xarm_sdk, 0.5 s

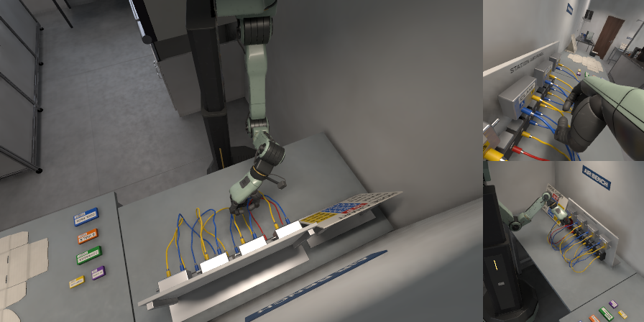R -19 -597 1099, 5 -35 -94, -97 -25 4, 5, tips 22 39 128, 24 74 131, 8 53 89, -13 48 79. Base. Camera -51 -854 1968, 4 48 -87, 99 -10 -1
arm.set_servo_cartesian([-18.8, -596.7, 1099.4, 177.7, -20.4, -74.5])
arm.set_gripper_position(39)
arm.move_thumb(22.1, 39.0, 128.5)
arm.move_index(24.2, 73.9, 130.7)
arm.move_middle(7.5, 52.8, 88.9)
arm.move_ring(-13.3, 48.2, 79.2)
base.move(0.0, 0.0, 0.0)

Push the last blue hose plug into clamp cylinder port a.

arm.set_servo_cartesian([-53.8, -485.5, 1144.0, 176.4, -20.7, -74.0])
arm.set_gripper_position(40)
arm.move_thumb(22.3, 39.3, 127.7)
arm.move_index(24.2, 74.3, 130.5)
arm.move_middle(7.4, 53.0, 89.0)
arm.move_ring(-13.3, 48.4, 79.8)
base.move(0.2, 0.0, 0.0)
